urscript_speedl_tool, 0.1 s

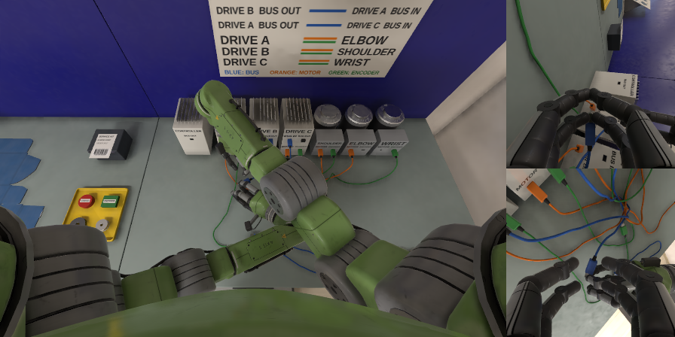R -32 645 351, 27 93 -25, 67 -37 -64, 29, tips 19 -23 147, 18 22 146, -18 22 146, -18 -22 146. L -50 706 290, -71 37 60, -29 -93 24, 0, tips 19 3 146, 18 -6 147, -18 -8 146, -18 9 146. Base. Head 0 62. Camera 1648, 0 88 47, 100 0 0

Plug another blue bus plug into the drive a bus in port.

speedl(in_tool([0.026, 0.018, 0.100, -0.01, 0.01, 0.57]), a=5) # right
rq_move(196) # right
set_thumb([0.000, 0.000, 0.000]) # right
set_index([0.000, 0.000, 0.000]) # right
set_middle([0.000, 0.000, 0.000]) # right
set_ring([0.000, 0.000, 0.000]) # right
speedl(in_tool([0.000, 0.000, 0.000, 0.00, 0.00, 0.00]), a=5) # left
rq_move(255) # left
set_thumb([0.000, 0.000, 0.000]) # left
set_index([0.000, 0.000, 0.000]) # left
set_middle([0.000, 0.000, 0.000]) # left
set_ring([0.000, 0.000, 0.000]) # left
set_base([0.000, 0.000, 0.00])
set_head([0.00, 0.00])
